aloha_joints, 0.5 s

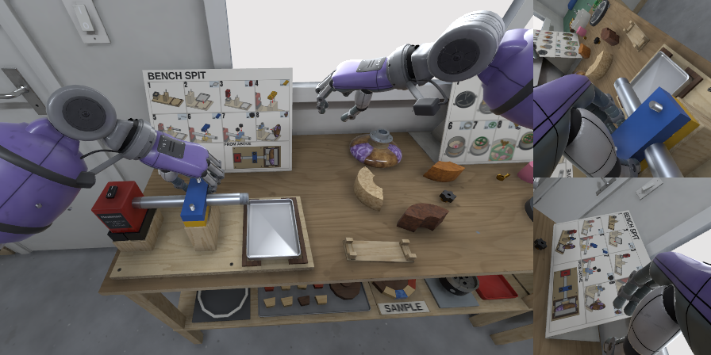R joints 79 87 -46 117 85 -42 -16, 516 -329 252, 42 -9 -91, 71 65 26, 35, tips 15 22 124, 24 72 126, 6 72 125, -10 41 66. L joints 86 26 -52 96 84 -80 -57, 503 -10 153, 27 -8 -96, 33 94 1, 35, tips 16 -23 124, 21 -73 126, 4 -74 125, -12 -73 122. Torso joints 429. Base. Head -22 45. Camera 163 -30 493, 65 -26 -71, -37 -93 0
[1.501, 0.449, -0.914, 1.681, 1.462, -1.395, -0.987, 0.37, 0.016, -0.023, 0.124, 0.021, -0.073, 0.126, 0.004, -0.074, 0.125, -0.012, -0.073, 0.122, 1.385, 1.524, -0.795, 2.034, 1.487, -0.740, -0.274, 0.36, 0.015, 0.022, 0.124, 0.024, 0.072, 0.126, 0.006, 0.072, 0.125, -0.010, 0.041, 0.066, 0.429, 0.000, 0.000, 0.000, -0.377, 0.792]

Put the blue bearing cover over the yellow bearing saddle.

[1.502, 0.449, -0.914, 1.680, 1.463, -1.396, -0.988, 0.44, 0.016, -0.020, 0.124, 0.021, -0.076, 0.126, 0.004, -0.078, 0.125, -0.012, -0.076, 0.122, 1.385, 1.524, -0.795, 2.034, 1.487, -0.740, -0.274, 0.36, 0.015, 0.022, 0.124, 0.024, 0.072, 0.126, 0.006, 0.071, 0.125, -0.010, 0.041, 0.065, 0.429, 0.000, 0.000, 0.000, -0.376, 0.792]
